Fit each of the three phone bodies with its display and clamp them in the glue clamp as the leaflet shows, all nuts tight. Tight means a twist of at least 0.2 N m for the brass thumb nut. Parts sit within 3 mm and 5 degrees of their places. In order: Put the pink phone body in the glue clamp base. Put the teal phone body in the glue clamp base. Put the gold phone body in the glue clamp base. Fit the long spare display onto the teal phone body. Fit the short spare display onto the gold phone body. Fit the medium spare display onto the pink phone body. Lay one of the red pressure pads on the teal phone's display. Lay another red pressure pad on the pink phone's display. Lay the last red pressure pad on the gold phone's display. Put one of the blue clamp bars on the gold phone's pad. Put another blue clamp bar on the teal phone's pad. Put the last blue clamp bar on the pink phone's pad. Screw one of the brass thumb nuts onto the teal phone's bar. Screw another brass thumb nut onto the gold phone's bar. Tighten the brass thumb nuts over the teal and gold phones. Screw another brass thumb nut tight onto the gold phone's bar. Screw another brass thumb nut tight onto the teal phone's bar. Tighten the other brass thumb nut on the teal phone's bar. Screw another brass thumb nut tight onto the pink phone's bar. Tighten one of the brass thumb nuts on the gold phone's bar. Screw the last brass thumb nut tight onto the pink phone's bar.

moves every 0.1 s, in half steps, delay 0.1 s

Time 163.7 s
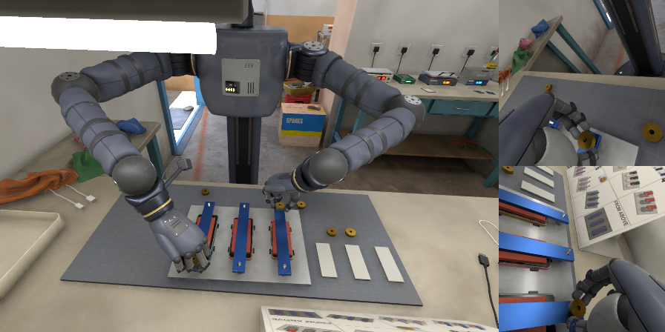C537 R473616321500600500582500443020t515527625i524563626m506562626r490540566l478539559e397549388 L524616363500600500578500438027t519474624i523430626m504434625r489458557l478459552e603559392

R499500502500542500500t501514497i499495498m500494497r500500499 L501500503499412502500t498502500m501498500r500500503
R496500502500542500500t503529490i498490495m499487493r500500497l501500498 L499500502499412502500i500501500r500500502l500500503e549486550
R497500501500542500500t503530489i498489495m499485493 L499498502499414502500r500500502l500500502
R498500499500540500500i498488496m499484493r500500497l501500497 L499498502501418503500t499500500r500500502
R498500499500540500500t503527490r500500497 L499498502501440503500r500500502
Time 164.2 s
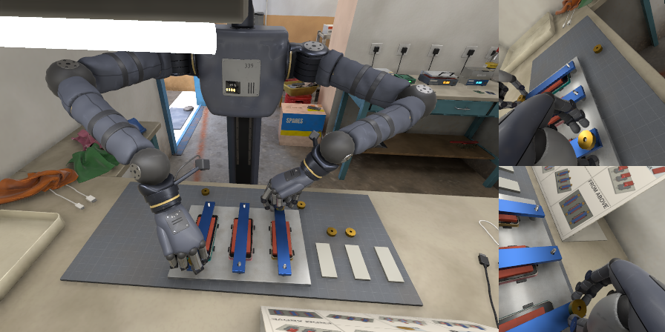C537 R473616321500600500558500418016t515530624i524560625m506562626r490540564l479539558e398543387 L525616363500600500599500513038t516480624i524427625m506426625r490459563l478460558e615556404

R500500500500542500500i497487495m499483492r500500497l501500498 Ll501500501
R500500500500544500500r500500497l500500498 L498500499500494500500r500501501
R499500502500542500500l500500498
R500500500500542500500r500501497l500500498 L499500502r500501501
R500500500502542501500
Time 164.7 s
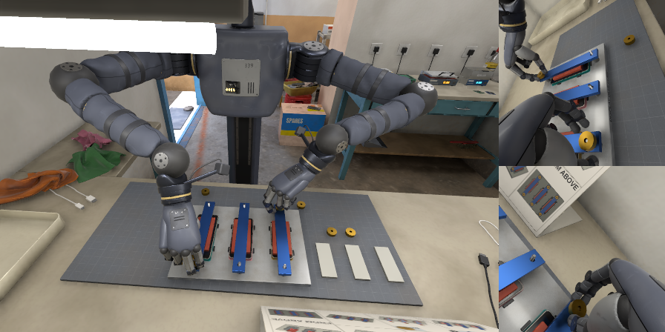C537 R473616321500600499523499403016t515530624i524560625m508562626r490540560l479540554e400544386 L524616363499600500592501539038t515480624i524427626m506426625r490459565l479461559e617556407

R499500502502544501500i498488496l500501498
R499500502500542500500r499501498e530502486
R499500502500542500500 L500500500
R501500503500542500500i497489496r500501499l500501499
R501498503500542500500t505531488i496487495m497481491r500502499
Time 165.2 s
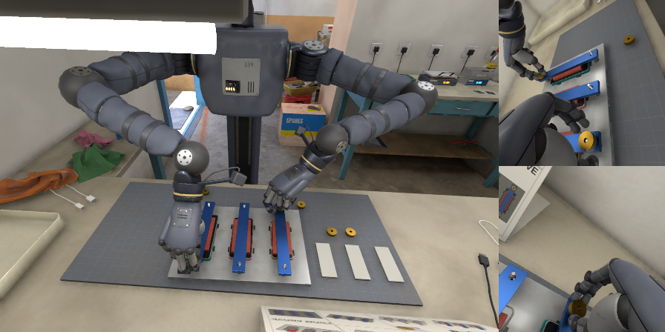C537 R473616321500600500484500401016t514530624i525559625m508562626r490541556l478541552e407545383 L524616363499600500592501538038t515480624i524427626m506426625r490460566l479461559e617556407

R499498502500542500500t506534486i496485494m497479490e537500486
R499498502502532501500t507537483i497483493m499477489
R499498502500516500500i497482492m503481490
Rm505484491
hold
